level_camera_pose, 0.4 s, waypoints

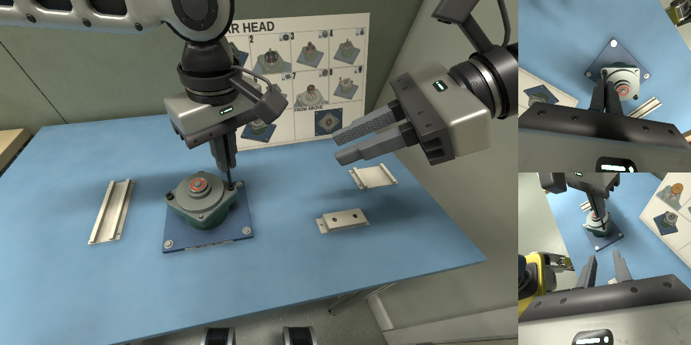R 114 186 212, -76 64 11, 15 0 99, 30. L -54 243 238, 0 100 0, -79 0 -62, 5. Base. Camera 392, 0 75 66, 100 0 0
R529546303424564511515500599030 L487561310500600500421500438005 B500500500

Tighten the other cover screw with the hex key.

R529547303424564511515500599030 L486561309500600500495500400000
